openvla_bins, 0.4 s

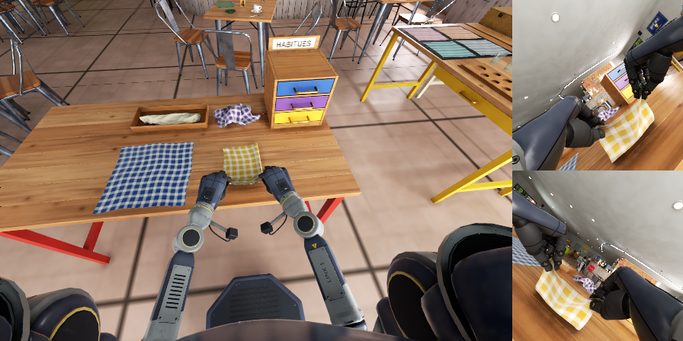R 24 23 664, -32 -11 94, -31 -93 -22, 0, tips 15 41 125, 22 51 126, 2 48 125, -13 47 122, -28 49 109. L -101 39 656, 18 -16 97, -17 97 19, 0, tips 15 -43 125, 20 -56 127, 4 -52 126, -13 -47 122, -28 -49 110. Base. Head -6 54. Camera 663, 0 -58 -81

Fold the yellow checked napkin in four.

123 83 137 118 133 125 0 128 128 128 128 128 128 128 128 128 128 128 128 128 128 128 123 83 136 116 125 130 1 128 128 128 128 128 128 128 128 128 128 128 128 128 128 128 128 128 128 128 128
